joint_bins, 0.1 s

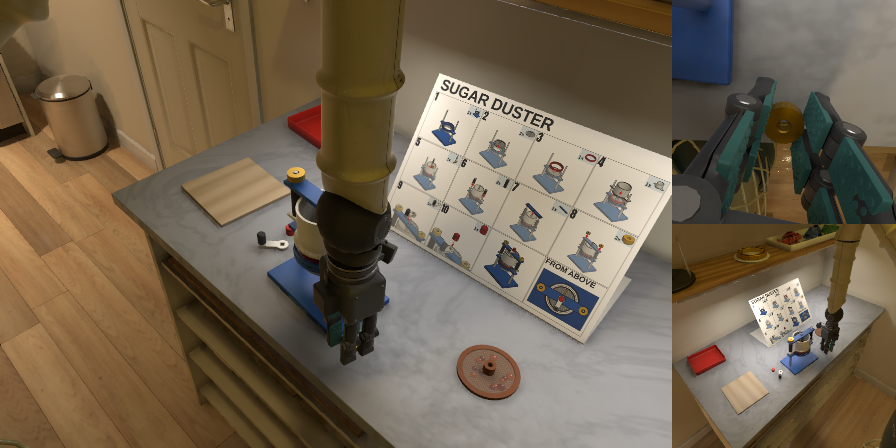R joints 139 30 -30 132 -24 2 22, 401 -518 61, 0 0 -100, -64 -77 0, 24. Torso joints 774. Base. Camera -46 -654 680, 72 25 -65, 33 -94 0

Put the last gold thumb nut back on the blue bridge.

129 128 128 128 128 127 128 33 128 128 128 128
